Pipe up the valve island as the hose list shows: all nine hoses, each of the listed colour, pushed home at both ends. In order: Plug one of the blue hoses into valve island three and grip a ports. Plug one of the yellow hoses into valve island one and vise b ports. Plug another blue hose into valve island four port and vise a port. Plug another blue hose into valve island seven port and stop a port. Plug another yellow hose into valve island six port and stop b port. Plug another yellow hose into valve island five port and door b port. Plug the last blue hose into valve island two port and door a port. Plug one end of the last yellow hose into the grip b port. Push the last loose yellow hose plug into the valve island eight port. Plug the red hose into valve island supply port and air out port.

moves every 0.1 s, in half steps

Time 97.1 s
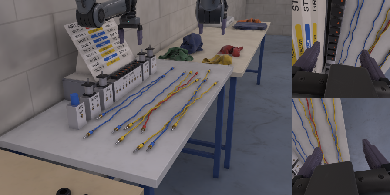C523 R577577624500600500591500459094e558538537 L480594657500600500591500459094e446545573

L500500500500500500460
L501502486502496500460
L502504466502490500460
L503508440504484500500
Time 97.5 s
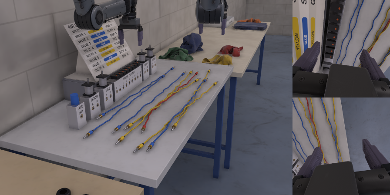C523 R577577624500600500591500459094e558538537 L480594652500600502593500464094e445546570

L505510420506478498500
L507514403508474498460
L506514397508474498460
L506514395508472498471
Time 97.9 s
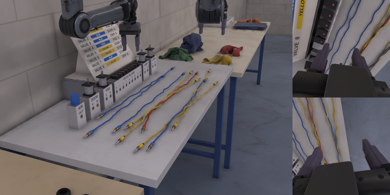C523 R577577624500600500591500459094e558538537 L481597631501600508598500483054e435550552

L506514395508472498500
L506514397508472498500
L506512397506472498500
L506512397506472498500
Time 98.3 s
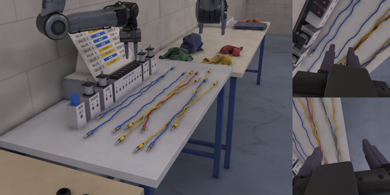C523 R577577624500600500591500459094e558538537 L483600608500599514600499505029e417548543

L506512395508472498500
L508512395508472498500
L508512397508470496500
L508512397508470496500e466468604
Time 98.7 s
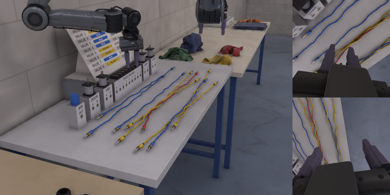C523 R577577624500600500591500459094e558538537 L484603584498598521596496527029e399541557

L506514395506472498500e496472606
L506512399506474498500e528482597
L507510407506474498500e552494577
L506508424506478500500e557502553
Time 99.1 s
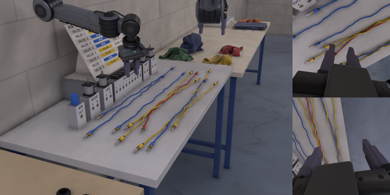C523 R577577625500600500591500459094e558538537 L485605563495597525589493545029e404536579

L507506444504484500500e550506527
L506504466502490500500
hold
hold
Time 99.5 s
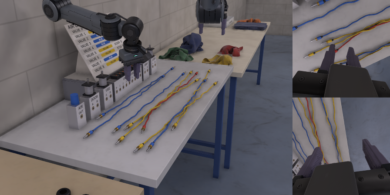C523 R577577624500600500591500459094e558538537 L485606556493596527586492551029e412537584

hold
hold
R506504498500502500500
R529518484500512500500
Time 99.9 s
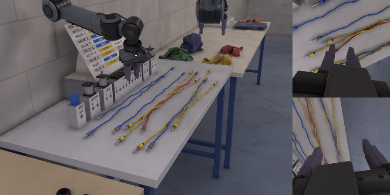C523 R578578624500600500590500457094e558538537 L485606557493596527586492551029e411537583

R568542462500526498500 L500500500
R610564434502542496500
R647580404502558492500
R675584370503568488500
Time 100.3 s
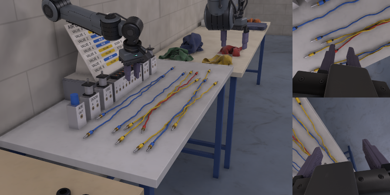C523 R605593607504600500569497428094e564542527 L485606557493596526586492551029e411537583

R695578341505572484500e544524401
R702562316507574478500e548516393
R703540300509576473500e548506387
R681514307509568473500e542498399
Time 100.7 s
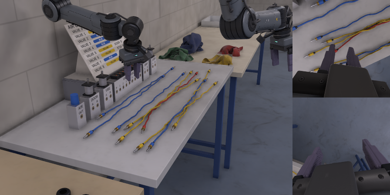C523 R648605566520598498519494402094e574545504 L485606556494596526586492550029e411537583

R649494335511554475500e535492414
R617482365509542477500e528490428
R581480405505528484500e519490451
R541488450503514490500e511494473
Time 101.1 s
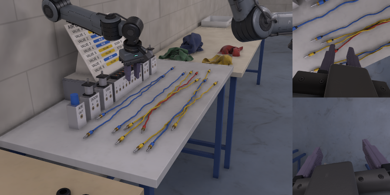C523 R671602540533594497491500400094e580543490 L485606556493596526586492551029e411537583

R513496483
hold
hold
hold
B500500501
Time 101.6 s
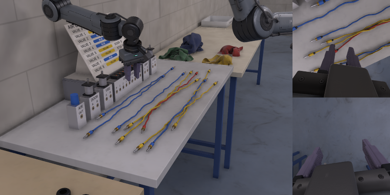C523 R671601539534594497490500400094e580543488 L485606557493596527586492551029e411537583

B501499506
B503497514
R502498502500502500500 B506496523
R502498502 B508495531
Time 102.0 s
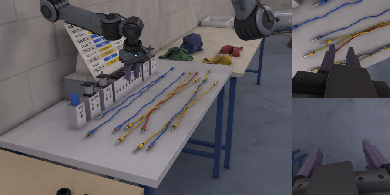C523 R672601550534594498495500400094e583543493 L485606557492596526583492555029e410537581

B509493539
B511492547
B513491553
B515490560
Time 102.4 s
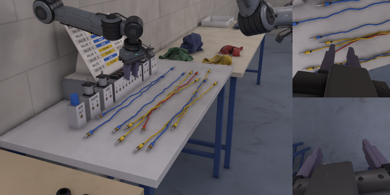C523 R669601581534594503510500400094e590543509 L483606560488596525574492567029e406537572

B516489565
B517489570
B518488574
B518488577
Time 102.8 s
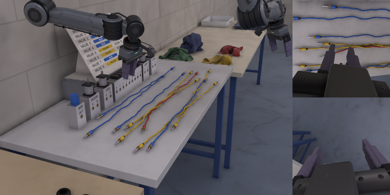C523 R657601624533594511531500405094e595543536 L480606563483596521557492581029e402537559

B519487579
B519487580
B520487580
B520487580
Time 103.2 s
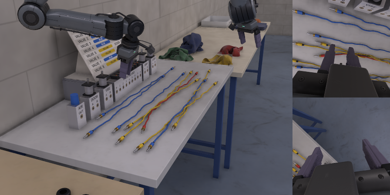C523 R633601668529594518554500416094e594543568 L476606566478596517536492593029e402537542

B519488578
B518488575
B517489571
B516489567
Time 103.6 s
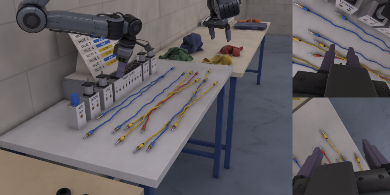C523 R601601703524594524571500430094e586543596 L472606567475596511514492599029e405537527

B515490562
B513491556
B512492549
B510493542
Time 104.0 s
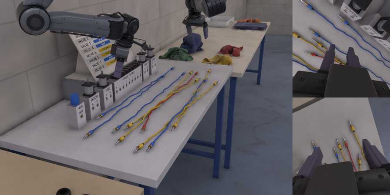C523 R573601722520594528582500443094e576543616 L469606567474596507497492600029e409537516

R500500500 B508494534
B506495526
B504497517
B502498509
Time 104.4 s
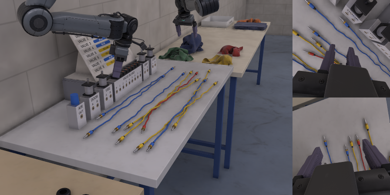C523 R561601730518594529586500449094e570543625 L468606568473596505490492599029e412537511

hold
hold
hold
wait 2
R500502500 L500502500
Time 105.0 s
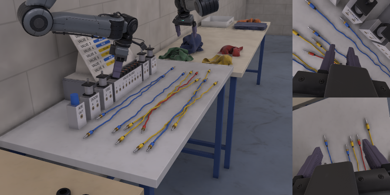C523 R561601730518594529586500449094e569543626 L468606567473596505490492599029e413537511

R500510500e500510500 L500510500e500510500
R500524500e500526500 L500524500e500526500
R500538500e500538500 L500538500e500538500
R500550500e500540500 L500548500e502542499
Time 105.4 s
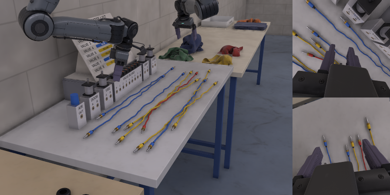C523 R561607730518594529586500449094e570548626 L468611567473596505490492599029e413542511

R500550500e501540502 L500550500e504542498
R500542500e500540500 L500544500e502542499
R500538500e500540500 L500540500e500540500
R500538500e500540500 L500538500e498540501
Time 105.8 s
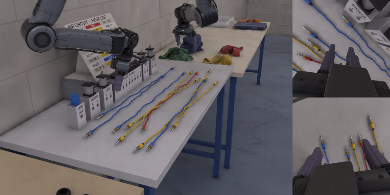C523 R561617730518594529586500449094e570557626 L468622567473596505490492599029e413551511

R500542500e500540500 L500540500e500540500
R500538500e500540500 L500536500e498540501
R500526500e499540498 L500526500e495536503
hold
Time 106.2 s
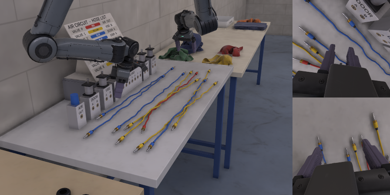C523 R561625730518594529586500449094e569566626 L468629567473596505490492599029e413560511

hold
hold
hold
hold
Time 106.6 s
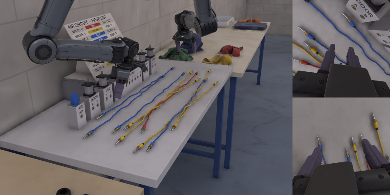C523 R561625730518594529586500449094e569566626 L468629567473596505490492599029e413560511

R487508505500500500460 L490506503502486504500
R473516512500500500460 L480510506506472506500
R457520521500502500460 L475510509506468508500
R444520527 L473508510506468508500
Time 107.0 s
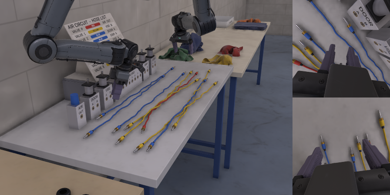C523 R555628732518594529586500448092e568565629 L464631568469595503474488596029e412560514

R435526532500502500460 L474506511506468506500
R431534532500502500460 L475506509506468506500
R445544524500502500467 L476508506506468508500
R465548516 L474508507506468508500
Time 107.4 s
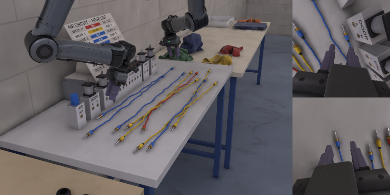C523 R541635739519594529585499447034e560562640 L458632570463593499452482586029e412560516

R483542507 L477508508506468508500
R492532502 L479510507506468508500
R498518501 L479514507506468508500
L480518506504468507500
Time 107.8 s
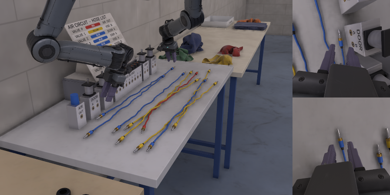C523 R539642740518594529585500447030e556560643 L453635572459591494434475570029e414561518

L486520503506470506500
R502500499500502500500 L490520503506470508500
L491522500506470508500
L496522500506472506500
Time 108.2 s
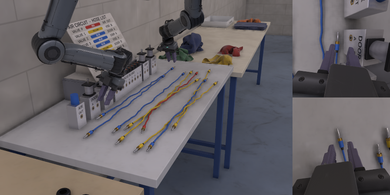C523 R539642740519594529584500446030e556560643 L451639573456589488421468552029e417563520

R500500500 L499514498502482504500
L500504500501494502500
hold
hold
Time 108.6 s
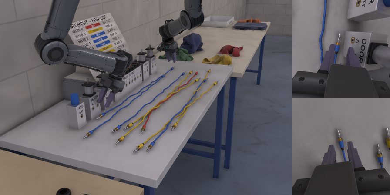C523 R539642740519594529584500446030e556560643 L450641572455588485417466545029e419564521

R497520499500496500500 L497512506500500500490
R493538499500492500500 L491524514e518510504
R493546499501490502500 L493532513499502498500e527514504
R496546500501490502500 L495538512
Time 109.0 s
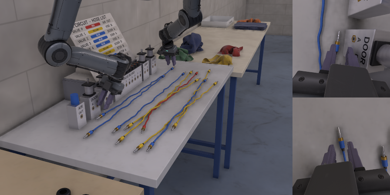C523 R538649740517594530587500450030e554559645 L449646575456588485417466545019e423566521

R500538500 L498538505
R500526500 L498532501
L500524500
R500504500 L500516500
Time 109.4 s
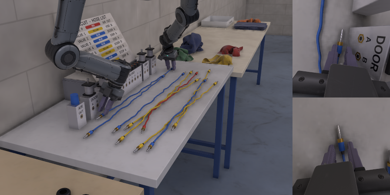C523 R538655740516594530588500453030e551557648 L449653575456588485417467546019e429568520

L505510497497500495500
R500500500 L508504498495500491500
L512502493493500488500
L516502492491500482500
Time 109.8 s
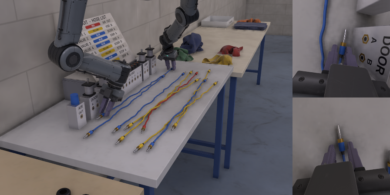C523 R538655740516594530588500452030e550557648 L450654575461590482416473546019e433570516

L518502491489500479500
L519504490489500479500
L518504491491500482500
L511502492493500486500
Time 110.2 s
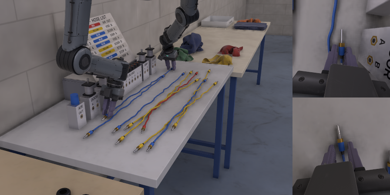C523 R538655740516594530588500452030e550557648 L454655572475593474413490548019e441571510

hold
hold
hold
R500500500500500500470 L500500500500500500481
